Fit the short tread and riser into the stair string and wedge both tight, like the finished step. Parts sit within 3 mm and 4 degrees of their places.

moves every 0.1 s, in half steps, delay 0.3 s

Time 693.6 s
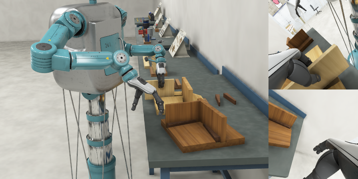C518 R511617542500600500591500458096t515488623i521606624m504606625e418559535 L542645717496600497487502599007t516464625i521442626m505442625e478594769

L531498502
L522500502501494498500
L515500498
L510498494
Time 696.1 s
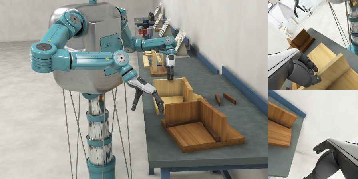C518 R511617542500600500591500458096t515488623i521606624m504606625e418559535 L555632720497600504500496600013t516466625i520438626m503438626e495590771

L561458488495500496500t500513499m501489499
L540472490m501495499
L520486495
hold
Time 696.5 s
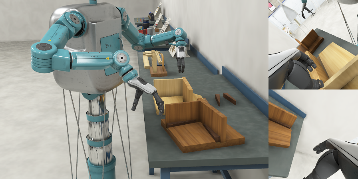C518 R511617542500600500591500458096t515488623i521606624m504606625e418559535 L573619717499600501500499600048t516484625i521422626m504421626e513585767

hold
hold
hold
B500501504
B501502510
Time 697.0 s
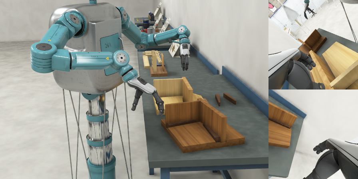C518 R511617542500600500591500458096t515488623i521606624m504606625e418559535 L575618716500600500500500600052t516487624i521420626m504420625e515584766

B502504517
B503506524
B503508531
B504510538
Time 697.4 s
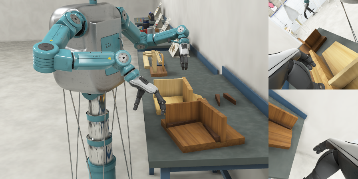C518 R515617545500600500592500461096t515488623i521606624m504606625e423559535 L574618720500600500497500600052t516487624i521420625m504420625e513584769

B504511544
B505512550
B506514555
B506515560
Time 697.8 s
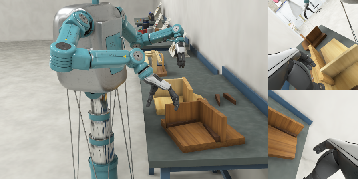C518 R532617556500600500596500471096t515488623i521606624m504606625e441559537 L570618738500600500485500599052t516487624i521420625m504420625e504584779

B506516565
B506517569
B507518572
B507519575
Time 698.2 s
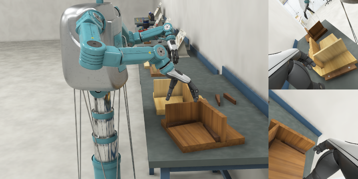C518 R556617579500600500599500490096t515488623i521606624m504606625e470559543 L560618764500600500467500594052t516487624i521420625m504420625e487584792

B507520578
B507521580
B507521581
L500500500 B507520582
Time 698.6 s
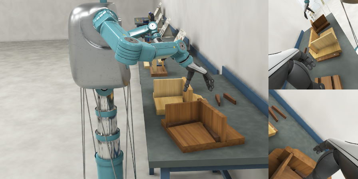C518 R576617609500600500600500510096t515488623i521606624m504606625e495559553 L543618791500600500449500586052t516487624i521420625m504420625e469584802

B507520582
B508520581
B508520579
B507520578
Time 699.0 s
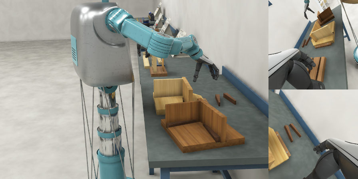C518 R593617651500600500594500535096t515488623i521606624m504606625e528559576 L515618819500600500429500570052t516487624i521420625m504420625e440584810

B507519576
B507518572
B506517568
B506516564
